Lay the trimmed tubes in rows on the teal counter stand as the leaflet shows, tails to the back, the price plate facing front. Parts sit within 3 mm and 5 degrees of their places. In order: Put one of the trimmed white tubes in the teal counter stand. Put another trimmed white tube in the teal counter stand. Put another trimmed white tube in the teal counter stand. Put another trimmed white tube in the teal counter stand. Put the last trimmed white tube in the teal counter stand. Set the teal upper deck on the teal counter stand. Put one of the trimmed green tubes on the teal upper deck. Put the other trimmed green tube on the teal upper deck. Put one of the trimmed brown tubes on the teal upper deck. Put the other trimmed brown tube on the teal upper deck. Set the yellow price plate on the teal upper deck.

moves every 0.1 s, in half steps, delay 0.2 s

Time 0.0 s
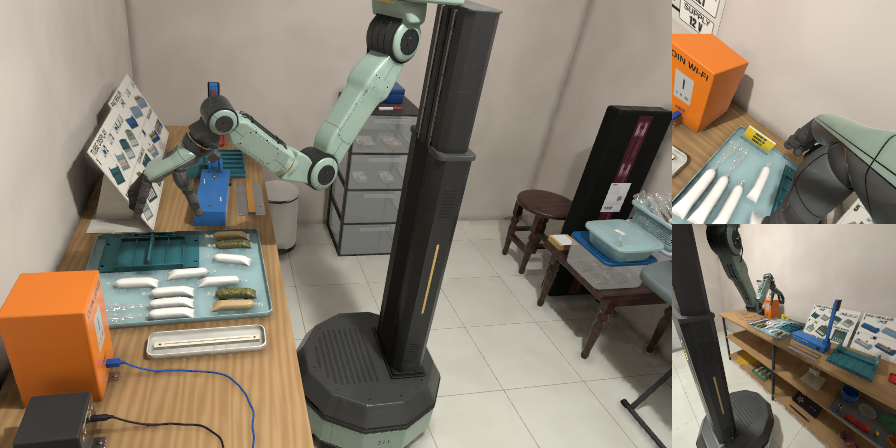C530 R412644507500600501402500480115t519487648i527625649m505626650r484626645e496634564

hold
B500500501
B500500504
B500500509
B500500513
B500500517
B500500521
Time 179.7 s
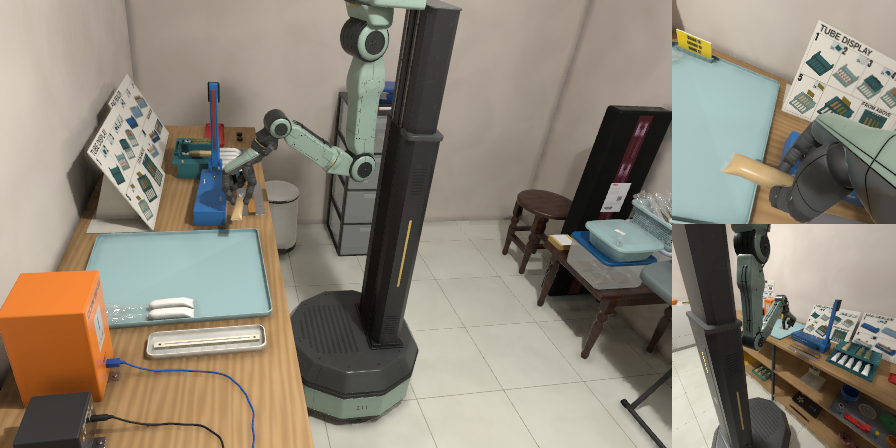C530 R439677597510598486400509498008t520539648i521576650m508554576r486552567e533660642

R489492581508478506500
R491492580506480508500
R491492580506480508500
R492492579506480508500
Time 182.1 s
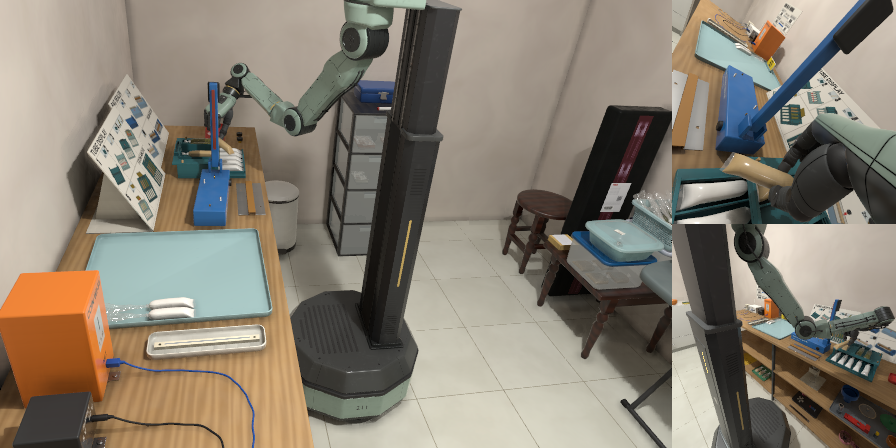C530 R395671704488599494463490408008t520538648i522576650m508554576r486552567e474636683

R450496508516464494500
R454496501518462493500
R460498499517462496500
R465504498516462497500
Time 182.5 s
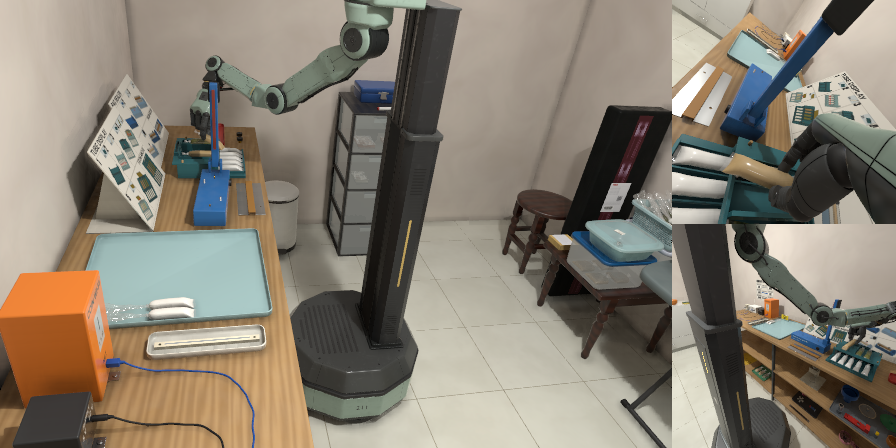C530 R386670706493600501487500401008t520538648i522576650m508554576r486552567e458619687

R470510499516464497500
R480516501512476498500
R490520500506488501500
R497512500
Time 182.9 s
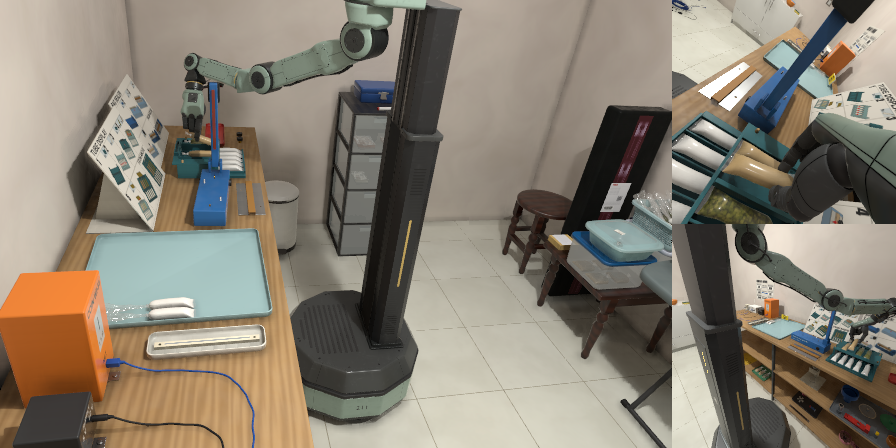C530 R380673706494599509512510401008t520538648i522576650m508554576r486552567e446603686

R500502500
Rt503515496i502484495
Rt502508498i501490497
Rt501507498i500492498
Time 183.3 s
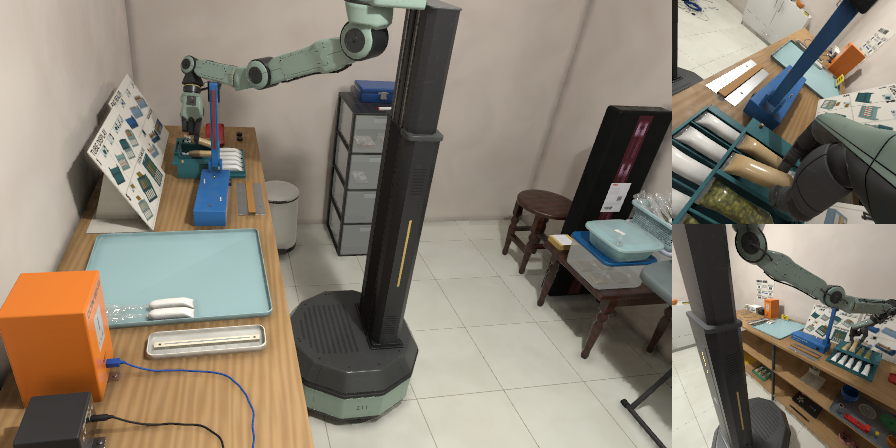C530 R379674706493599510514511402008t520538648i521576650m508554576r486552567e446602686

hold
hold
R503500500
hold
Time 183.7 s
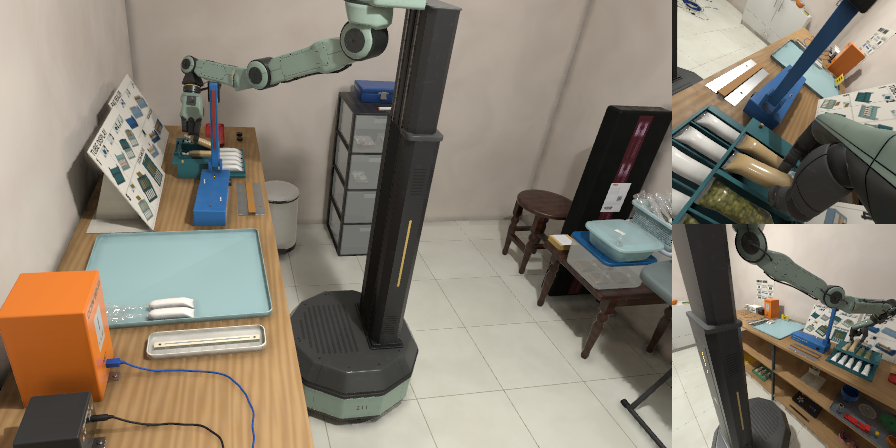C530 R379674706493599510514511402009t521538648i521577650m508554576r486552567e446602686

hold
R500500500
R499506498500498497500
R497512497502496496500
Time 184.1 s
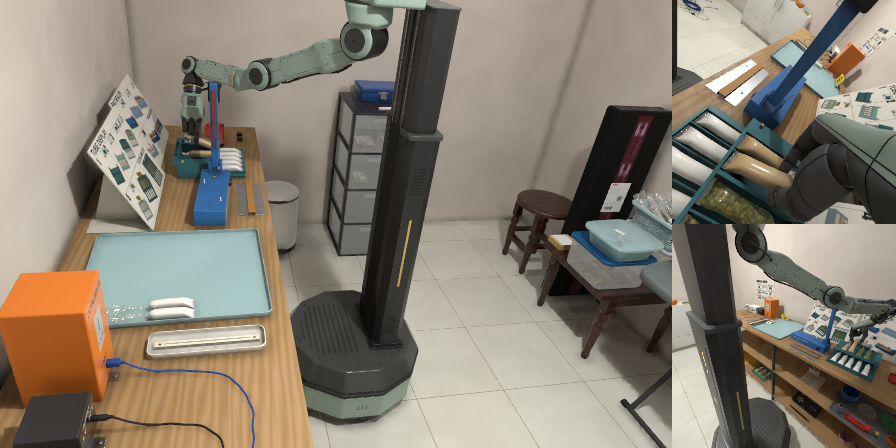C530 R380675706493599510514511402009t521538648i521577650m508554576r486552567e446603686

R497512497503496497500t500508498i502490497
R499510498502496499500t500510497i502488496
R500504500t499508498i501490497
hold
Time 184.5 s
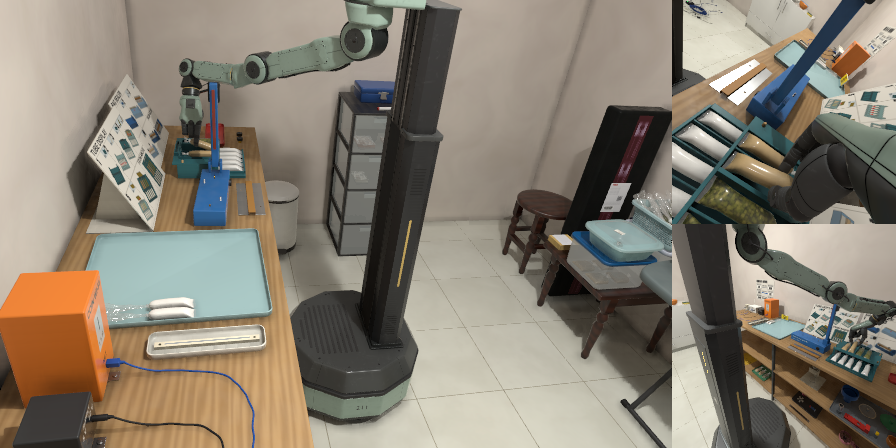C530 R379677706495599511517512402009t521538648i521576650m508554576r486552567e443596687

Rt500508498i501492498
hold
R500500500t501506499i501494499
R500500500500506500500t500502500i500498500
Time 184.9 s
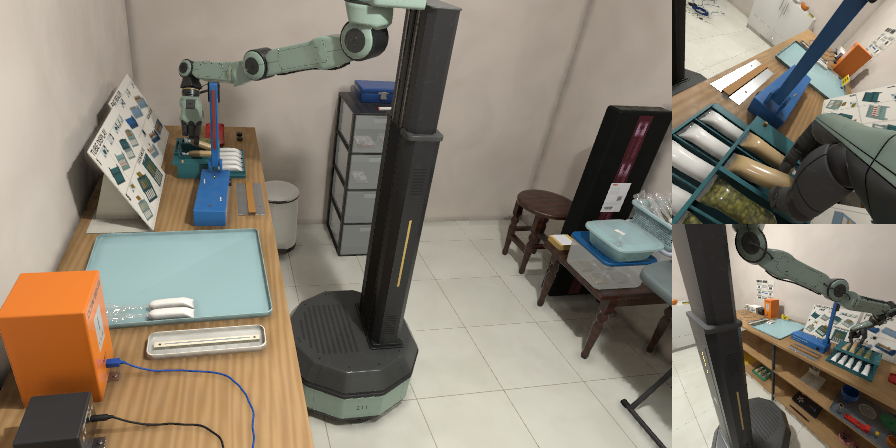C530 R379677706495599511517512402009t520537648i521577650m508554576r486552567e442595687

R500498500500510500500t500499500i500500499
R501488502500504500500
R500476500500496500500t500499500i500500499
R502474499500494500500i500501500
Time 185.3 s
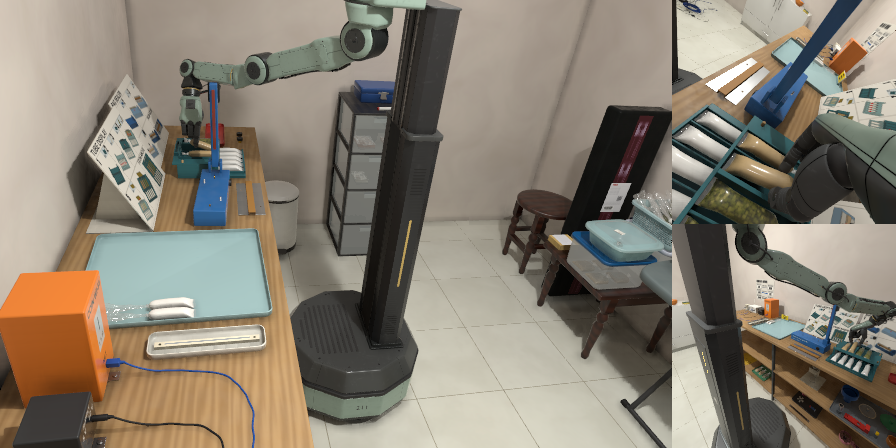C530 R379676706495599511513512402011t520536649i521578649m508554576r486552567e444599686

R502478499500494500500t500497500i499503501
R502486499
Rt500497500i500502500m500499504r500498503
R500500500t500498500m500499507r501497507
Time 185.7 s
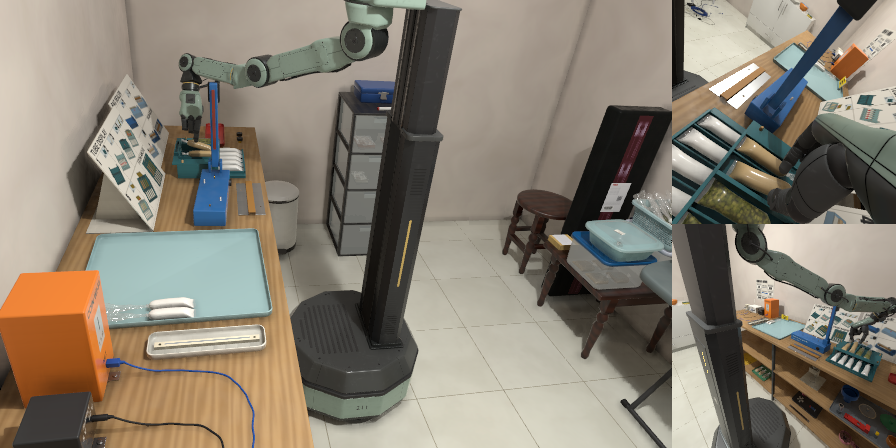C530 R379671706495599511517512402015t520533649i520580650m508554576r486552567e445601686

Rm500500507r501497508
Rt500503500m500500510r500499509
R496496498503512500500t500505500i500496501
R492492499506524501500t500505500i501492501
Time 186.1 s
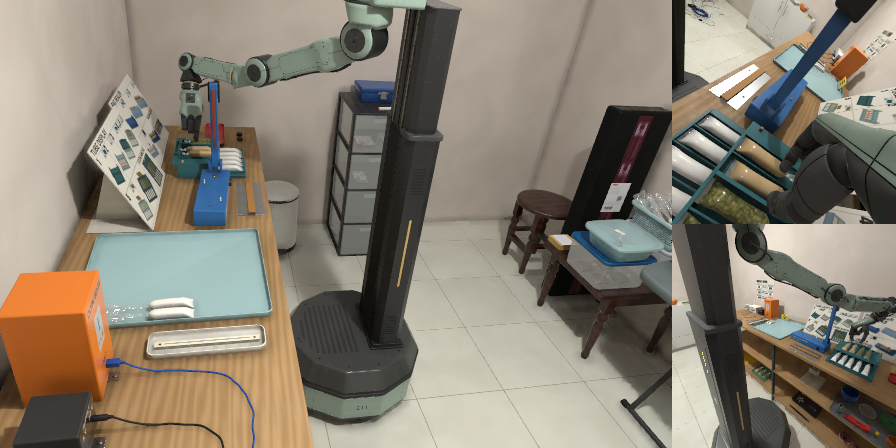C530 R379672706495599511517512402016t520532649i520581650m508553585r487548576e444600686

R485498497507540499500t500504500i500496500r500500501
R476502496510552500500t500504500i501495500
R475504495512558498500t500501499i500496499
R476504496510560497500t500507498i501490498m500500498r500500498
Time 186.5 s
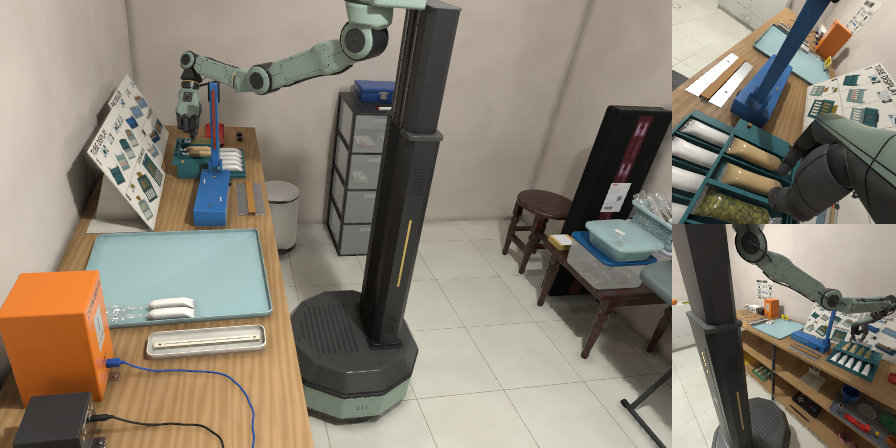C530 R376671706500598518488518402007t520538649i521575650m508553590r486549580e448609683

R477508498510562497500t500502500i500499500m499500500r500499500
R479512499512560495500t500505499i501496499m500500499r500500499
R483518498509552495500t499497501i499503501m500500501r500500501
R486518499506542495500t499498501
